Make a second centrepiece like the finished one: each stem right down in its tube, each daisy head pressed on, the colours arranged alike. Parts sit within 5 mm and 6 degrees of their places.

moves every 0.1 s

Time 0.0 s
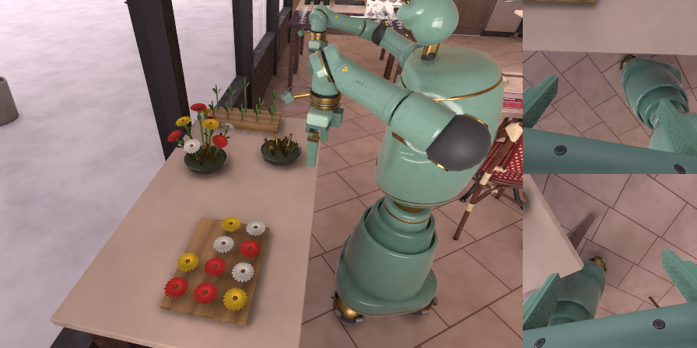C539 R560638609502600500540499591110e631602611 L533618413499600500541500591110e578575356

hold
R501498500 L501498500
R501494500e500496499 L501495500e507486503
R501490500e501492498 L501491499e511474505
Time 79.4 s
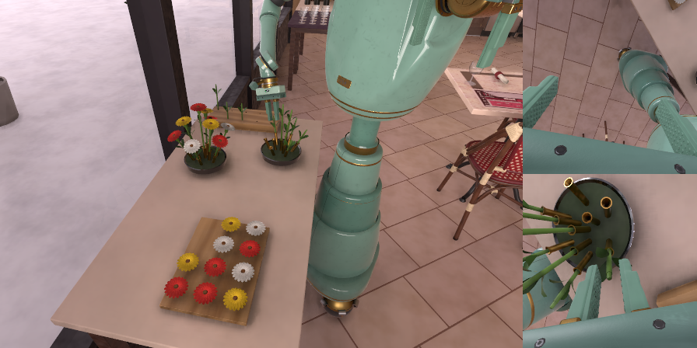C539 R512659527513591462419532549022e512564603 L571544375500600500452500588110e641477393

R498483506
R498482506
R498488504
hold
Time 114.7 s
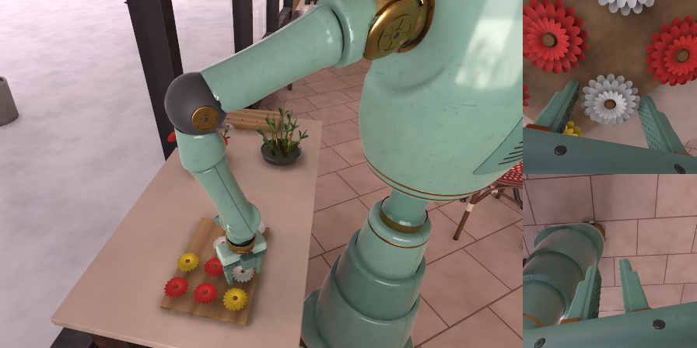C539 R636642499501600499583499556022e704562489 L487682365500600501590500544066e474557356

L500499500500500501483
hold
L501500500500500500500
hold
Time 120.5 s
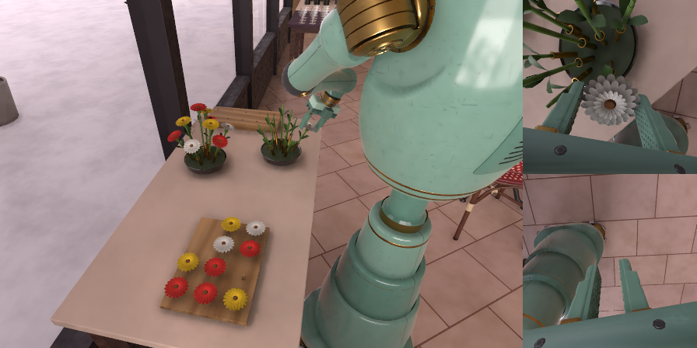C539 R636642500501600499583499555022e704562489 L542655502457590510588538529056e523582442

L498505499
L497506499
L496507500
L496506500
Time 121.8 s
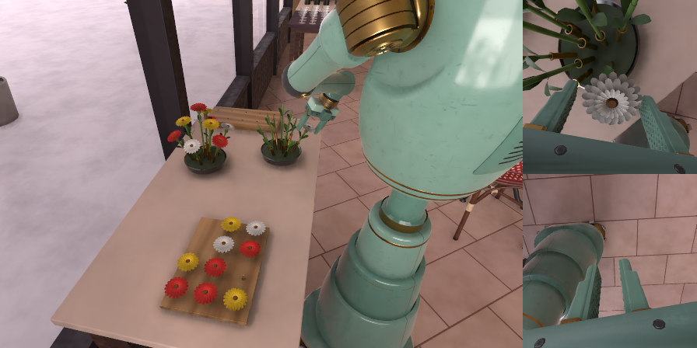C539 R636642500501600499583499556022e704562489 L541657502457590510588538529069e523583442

L502496500
L504490499
L507482497
L509475496500499499500e491492504
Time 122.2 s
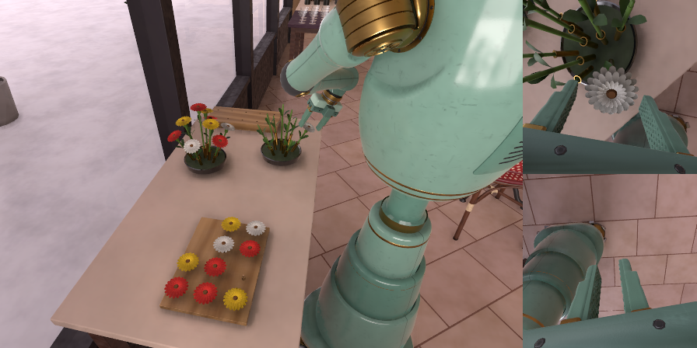C539 R636642500501600499583499556022e704562489 L544651501458590510588538529069e522582442

L506473494499498498500
L496483483499497497500
L487496470499497496500
L479507459500496495500
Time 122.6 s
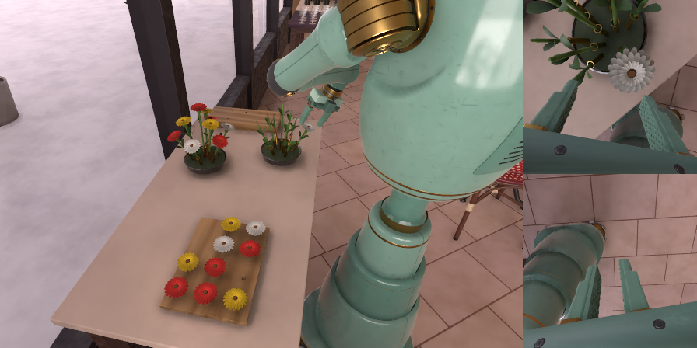C539 R636642500501600499583499556022e704562489 L541646493462592509589534532069e513581439

L476511454500495494500
L475512452499495494500
L476512451499495494500
L476512452499495494500
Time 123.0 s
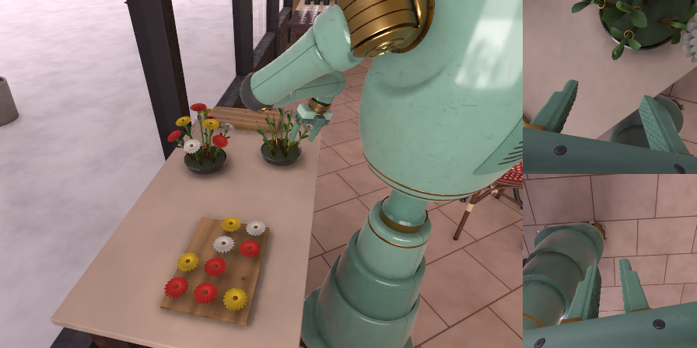C539 R636642500501600499583499556022e704562489 L531651473470595506589526538069e497583424

L475512453499495494500
L474514453499495494500
L474516453499495493500
L476517450499495493500
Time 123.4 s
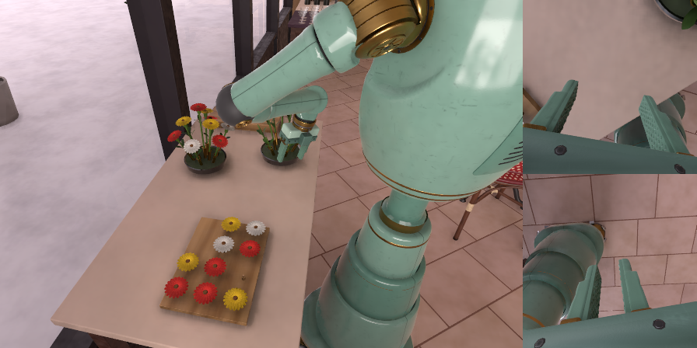C539 R636642500501600499583499556022e704562489 L520657454478598504588518544069e485582405

L477516448499495494500
L476515448499495494500
L475514450500495494500
L475514452500495494500
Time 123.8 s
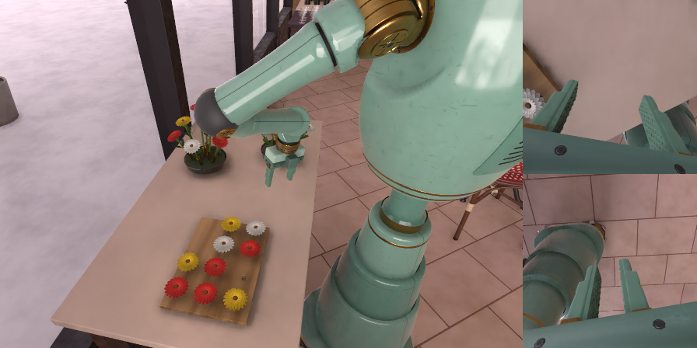C539 R636642499501600499583499556022e704562489 L510663433487599502586510550069e477576384

L476514451499495494500
L476512453499495494500e490473467
L475511453500495494500
L475512454500496494500
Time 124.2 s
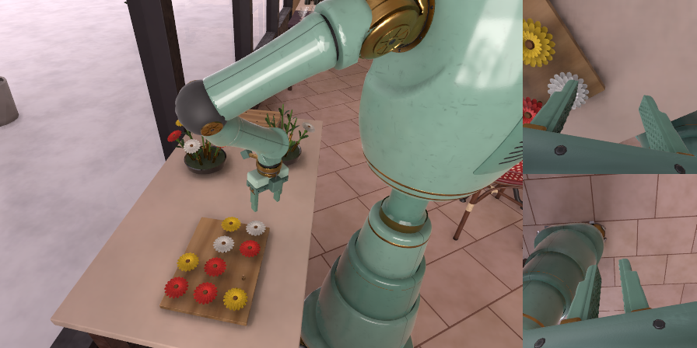C539 R636642500501600499583499556022e704562489 L500668413495600501583503556069e473566370

L478514457500496495500
L485515470500498497500
L492515483
L497510494
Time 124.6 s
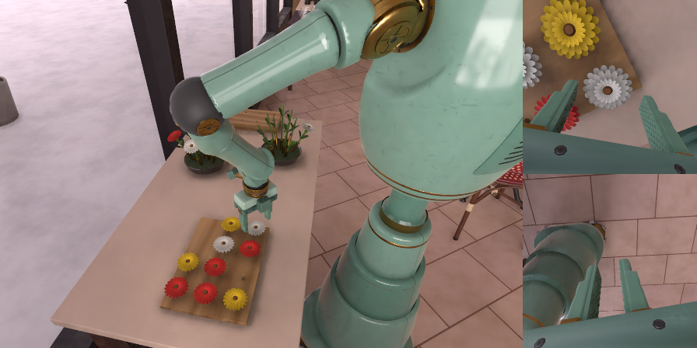C539 R636642499501600499583499556022e704562489 L494674402499600501582500558069e473562364

hold
hold
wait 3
L500499501
hold
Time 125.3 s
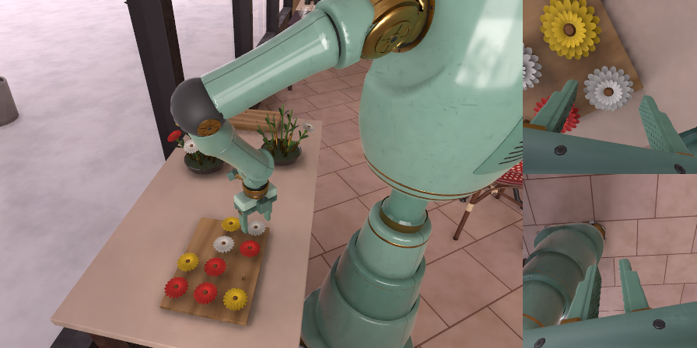C539 R636642500501600499583499556022e704562489 L494675403499600501582500558069e473562364

hold
hold
L500507500500499500500
L501514499500499500497
L501516499500500500507
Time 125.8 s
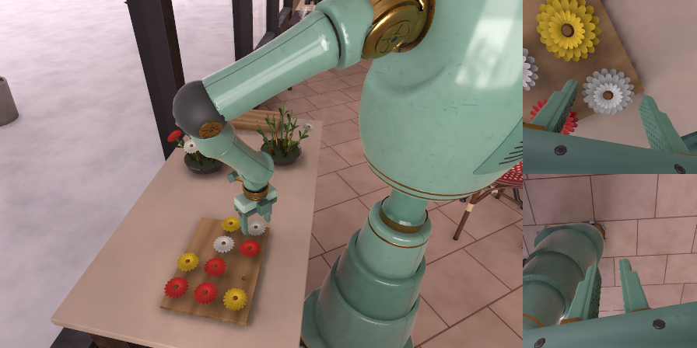C539 R636642499501600499583499556022e704562489 L494677402499600501581500559066e474564365

L500514499
L499509499
hold
hold
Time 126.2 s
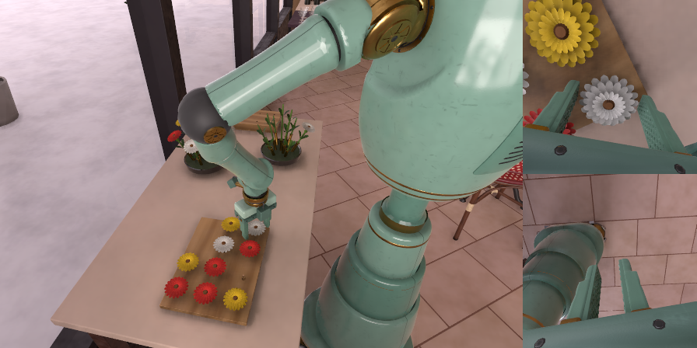C539 R636642499501600499583499556022e704562489 L494682402499600501581500558066e475567366

L500499499500500500483
hold
L501500500
hold
hold
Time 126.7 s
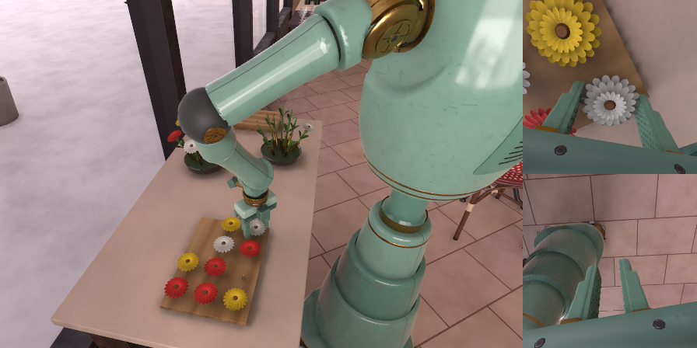C539 R636642499501600499583499556022e704562489 L494681402499600501581500558056e475567366

L500500500500500500490
hold
hold
L500492500
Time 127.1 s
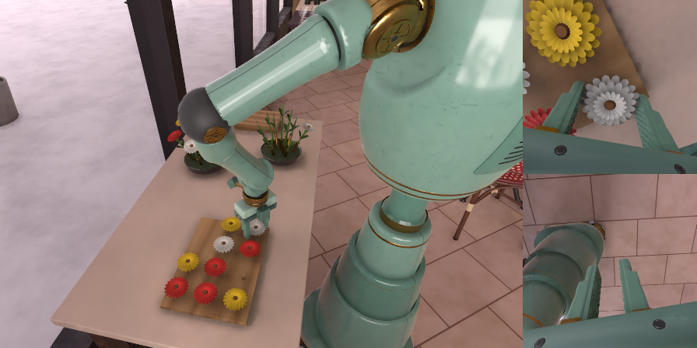C539 R636642499501600499583499556022e704562489 L494681402499600501581500558056e475567366

L500484502
L501478512501500498500
L502476524503500497500
L504478540504500496500
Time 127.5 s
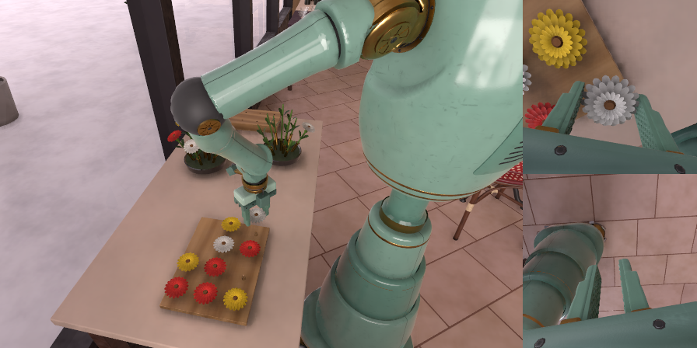C539 R636642499501600499583499556022e704562489 L494672409502600503581497558056e473562365

L505483549505500495500
L505485554506500494500
L504485553507500494500
L504484552507500495500e497503522
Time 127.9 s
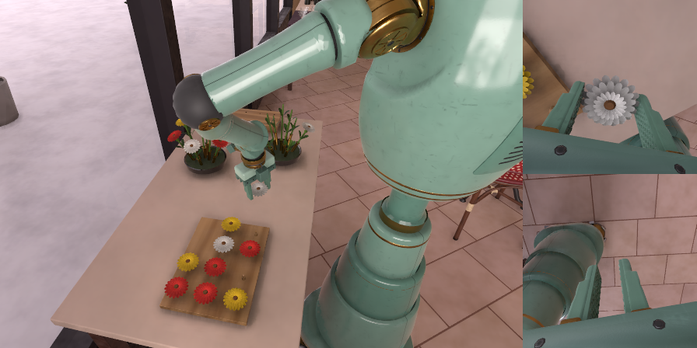C539 R636642500501600499583499556022e704562489 L496666431510599512580485557056e472564372

L504483551506500495500
L504483553506500494500
L504484554507500494500
L503486554507500495500
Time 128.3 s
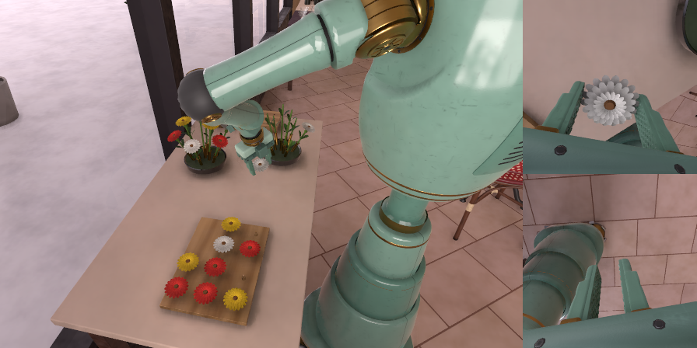C539 R636642500501600499583499555022e704562489 L498659453518596521579474556056e472566382

L503486554507500495500
L504485555506500494500
L506484554506500494500
L505485553506499495500
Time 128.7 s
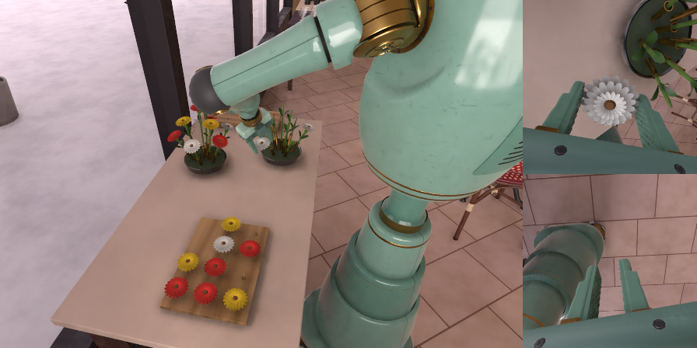C539 R636642500501600499583499556022e704562489 L500653476526592529576463553056e474569395

L503489548506499496500
L503498535
L504507522
L503507510
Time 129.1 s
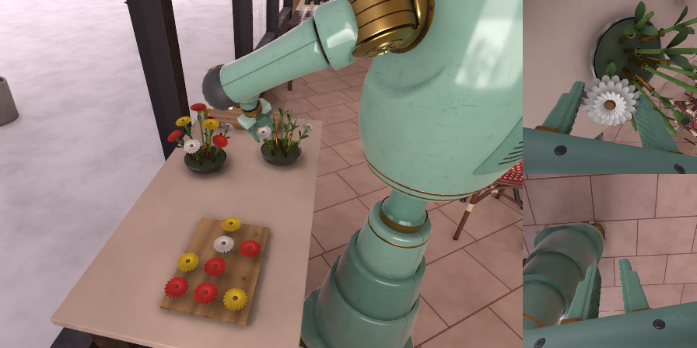C539 R636642500501600499583499556022e704562489 L501653489528590532575458552056e479573405

hold
hold
hold
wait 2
L500500500
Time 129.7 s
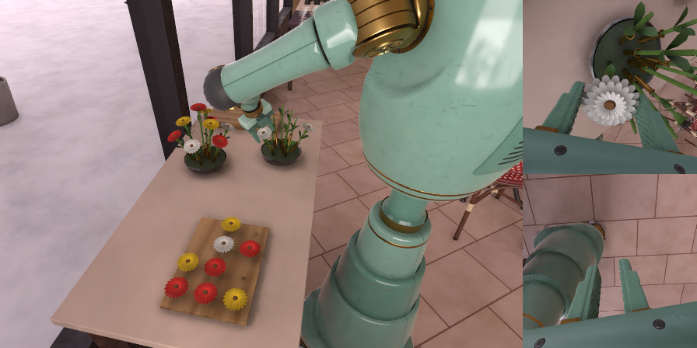C539 R636642500501600499583499556022e704562489 L501653489528590533575458552056e479573406

L499501500
L500502500
L501503501
L502504502
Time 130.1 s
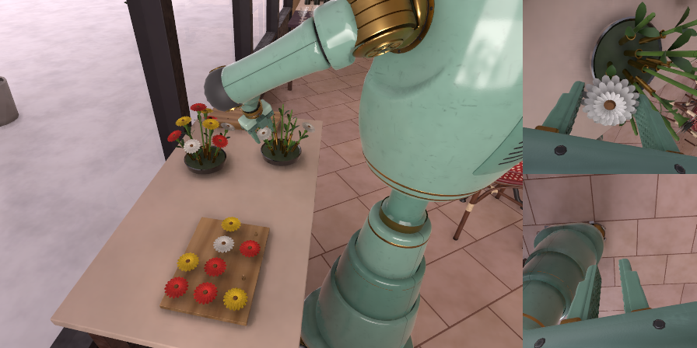C539 R636642500501600499583499555022e704562489 L501654490528590533575458552056e480574406

L501505501
L502505501
L502506501
L503507502
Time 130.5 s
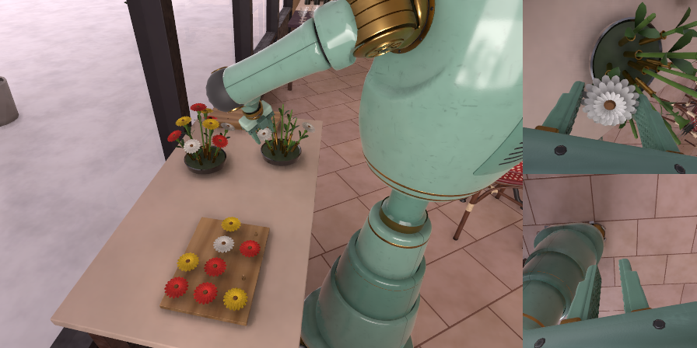C539 R636642499501600499583499556022e704562489 L502655490528590533575458552056e480574407

L503508502
hold
L502505500
hold
hold
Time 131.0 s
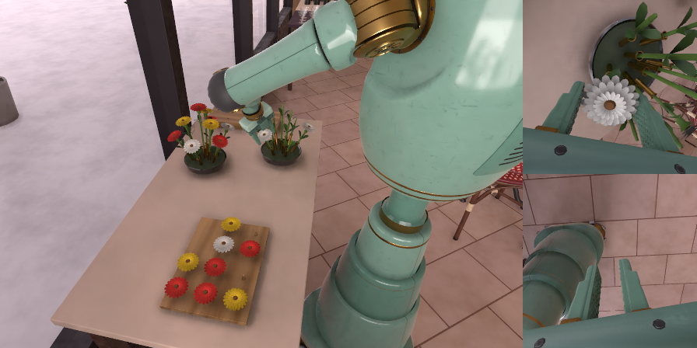C539 R636642499501600499583499556022e704562489 L502656490528590533575458552056e481575408

L502504500500500500514
L501503500500500500513
L500500500
L499497499
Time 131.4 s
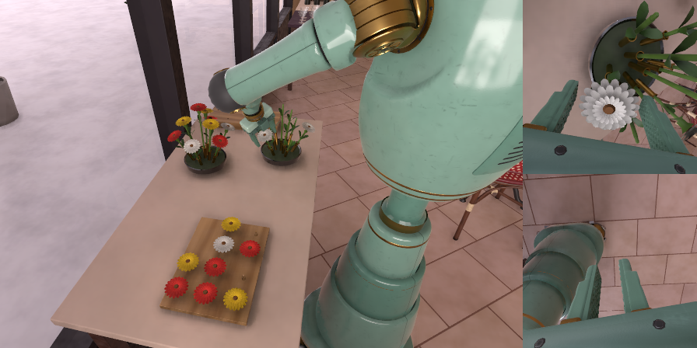C539 R636642500501600499583499555022e704562489 L502657491528590533575458552069e481575408

L499497498
L499497498
L497490497
L495484492
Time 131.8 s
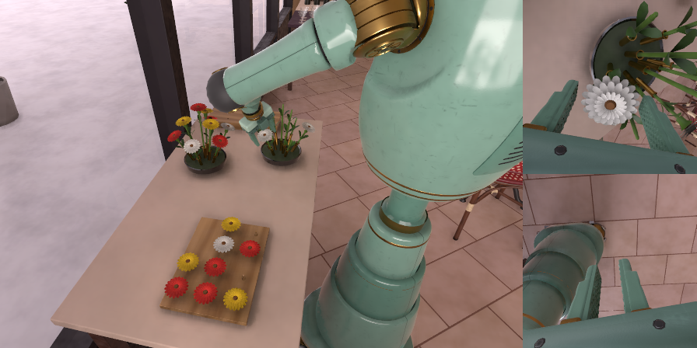C539 R636642500501600499583499555022e704562489 L502655490528590533575458552069e480574407

L489484481499500501500
L484489468498501501500
L481498456497501502500
L479507448496500503500
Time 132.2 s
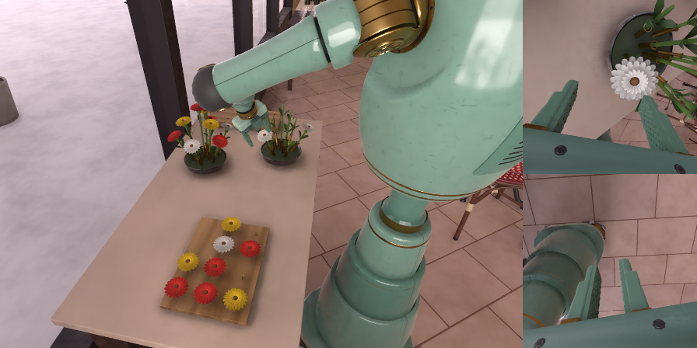C539 R636642500501600499583499556022e704562489 L495651478526592531576461552069e474569396

L479511445496500503500
L478510446496500503500e492485466
L477509446496500503500e493483468
L476508446495500503500
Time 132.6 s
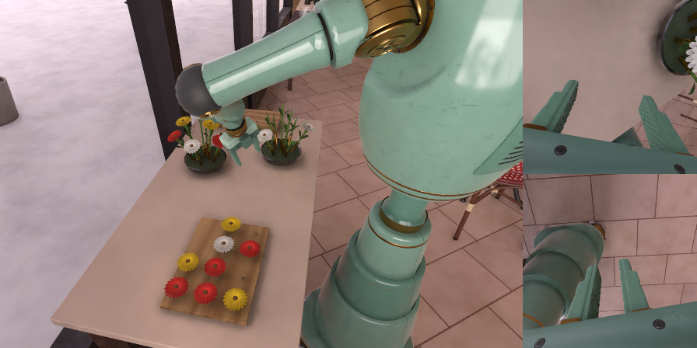C539 R636642500501600499583499555022e704562489 L486655455521594526578468554069e471563381

L478507446495500503500
L480507445496500504500
L480507444496500504500
L479508444496500503500
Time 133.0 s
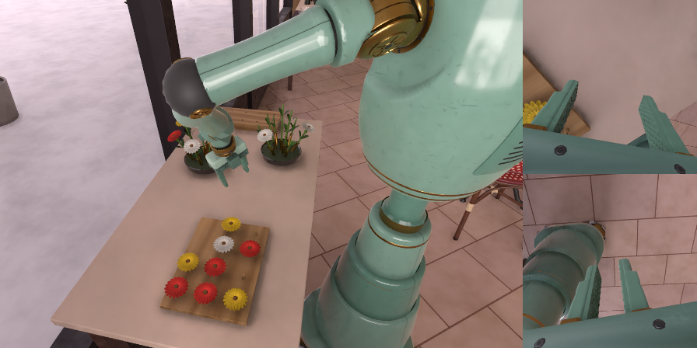C539 R636642499501600499583499556022e704562489 L477658432516597520579475556069e470556368

L478509445496500503500
L477511445496500504500
L477510446495500504500
L477509448495500504500
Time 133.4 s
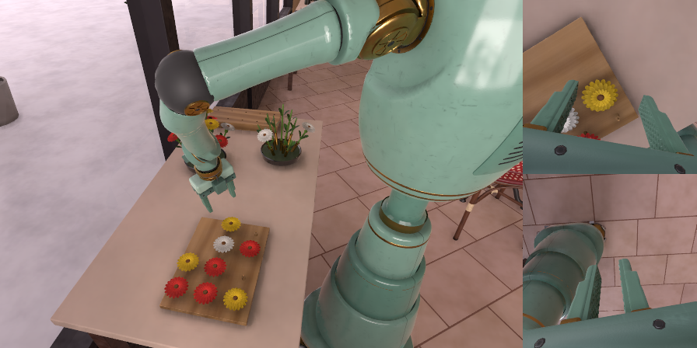C539 R636642500501600499583499556022e704562489 L468662409511598514580483557069e471550360

L477508448496500503500
L478509447496500503500
L478509446496500504500
L479508445496500504500
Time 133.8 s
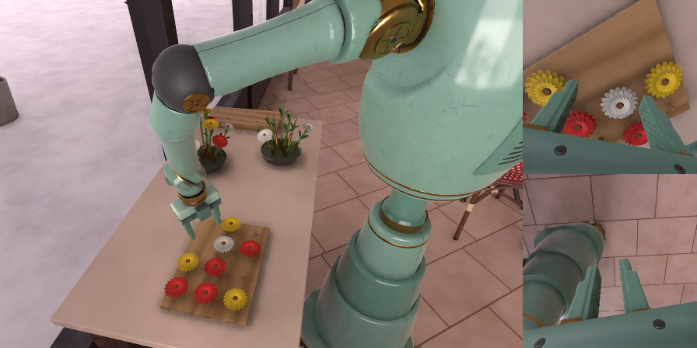C539 R636642499501600499583499556022e704562489 L459666388506599508581490558069e472547356

L478509444496500504500
L477510446496500504500
L476510446496500504500
L477510449496500503500
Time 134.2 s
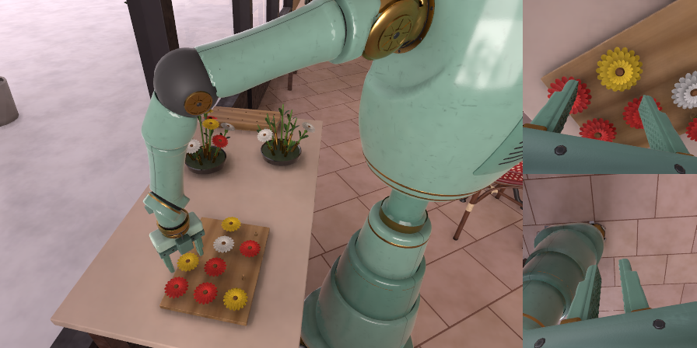C539 R636642499501600499583499556022e704562489 L449670365501600503581497559069e473548354

L484512463
L492514479
L498510492
hold
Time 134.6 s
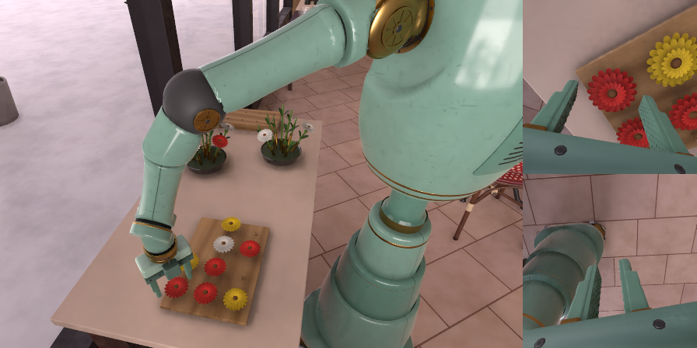C539 R636642499501600499583499555022e704562489 L445675354500600501581499559069e475555353

hold
hold
L501506500
L502513501500501500497
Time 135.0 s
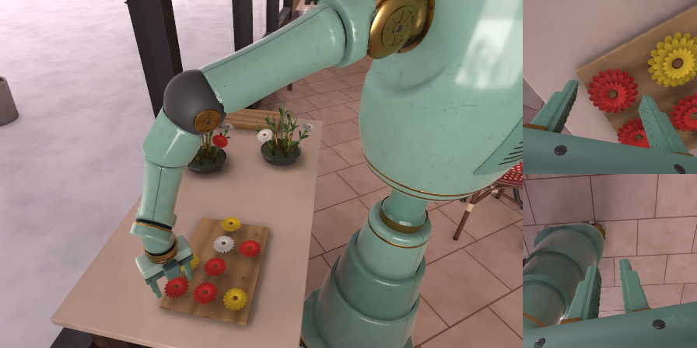C539 R636642499501600499583499556022e704562489 L445676354500600501581500559069e475556354

L502517501500501500507
L501515501500500501500
L501509501
hold
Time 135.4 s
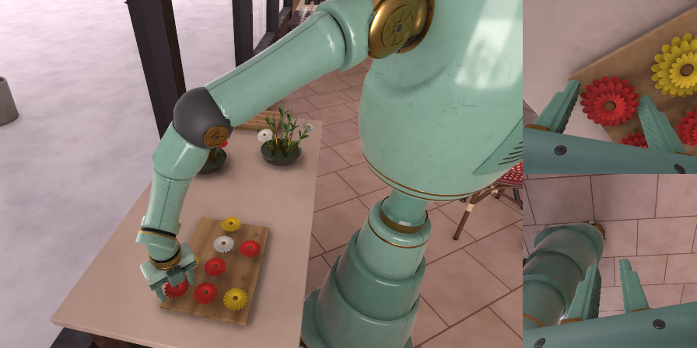C539 R636642499501600499583499556022e704562489 L446682355499600501581500558066e477562355

L500500500
L500500500500500500483
hold
hold
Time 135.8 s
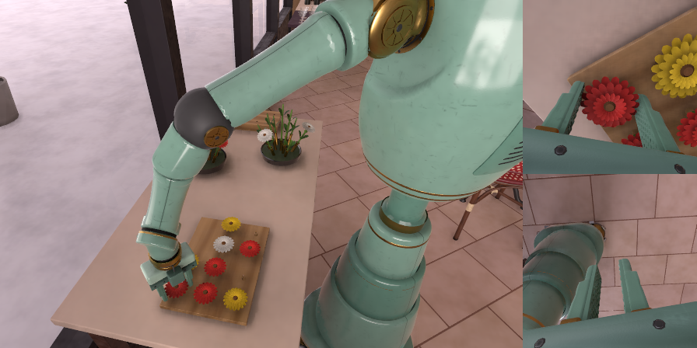C539 R636642499501600499583499556022e704562489 L445682355499600501581500558056e477562355

hold
hold
L500500500500500500490
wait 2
L500492499
L500483500
L501473501
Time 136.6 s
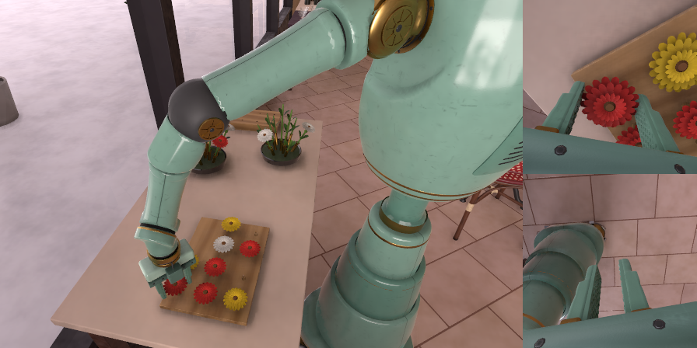C539 R636642499501600499583499556022e704562489 L446677355499600501581500558056e476559354

L501469506501500500500
L496474519502501501500
L492484534503501501500
L494492546504502501500
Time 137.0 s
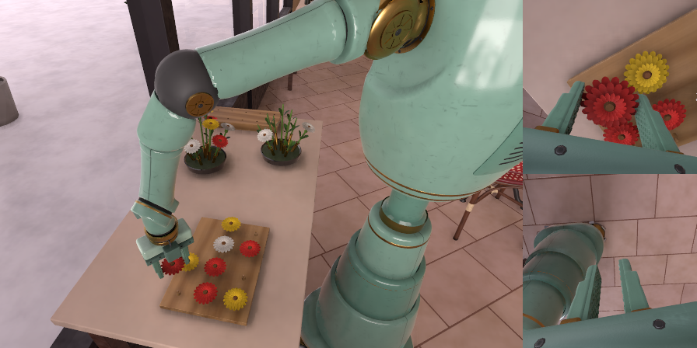C539 R636642499501600499583499555022e704562489 L444668365498600504582500557056e473548353

L500495553504502501500
L509494555504502501500
L516492556504501502500
L521491554505501502500
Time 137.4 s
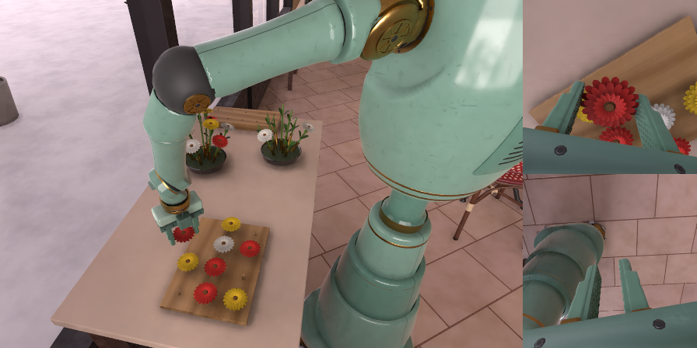C539 R636642499501600499583499556022e704562489 L448666388495599509583499555056e472548356

L524492551505502502500
L524493549504502501500
L524493549504501501500
L527492548504501502500
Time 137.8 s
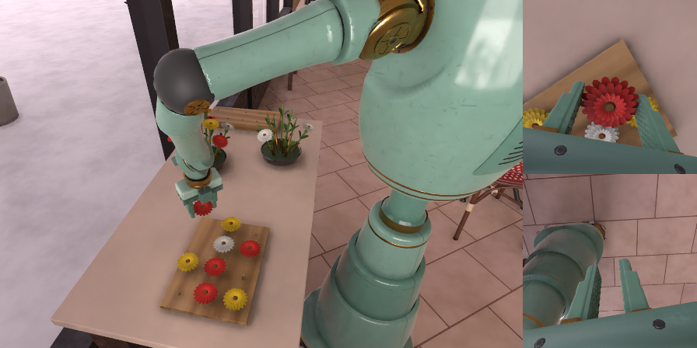C539 R636642499501600499583499556022e704562489 L458662408494599515585497553056e471549358

L529492546505502502500
L529491546505502502500
L528492547504501501500
L528493547504501501500
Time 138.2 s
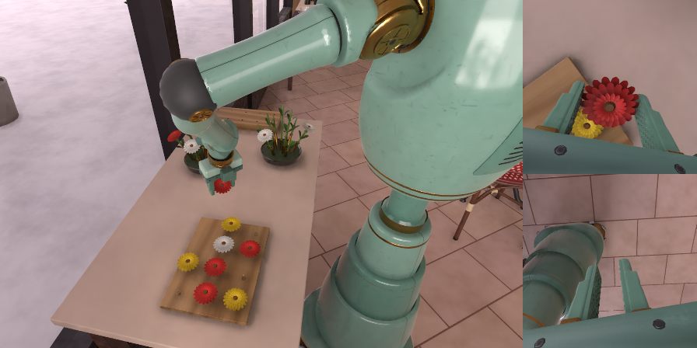C539 R636642499501600499583499556022e704562489 L470659427492597522586496551056e471555363

L527494548504502502500
L528494546504502502500
L529493545504502502500
L531493544505502502500
